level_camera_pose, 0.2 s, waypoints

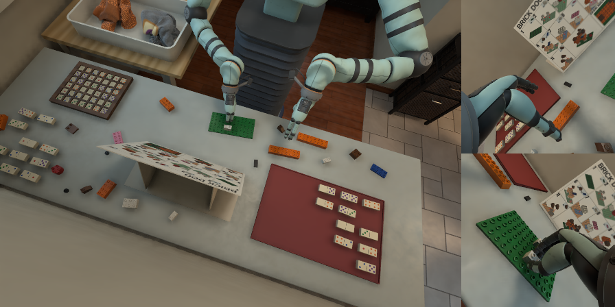R 49 829 518, -1 100 -1, -8 -1 -100, 10, tips 13 27 104, 17 50 105, 4 49 106. L 256 678 401, 0 100 0, 35 0 94, 81, tips 13 10 103, 18 -89 104, 3 -90 105. Base. Camera 1597, 6 92 39, 100 -6 0
R512707380499600499492499400010t500500500i500500500m500500500 L564670350500600500535500594081t500500500i500500500m500500500 B500500500

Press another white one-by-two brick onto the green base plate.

R512708380500600500492500400000t501516494i500490496m500494497 B501499500
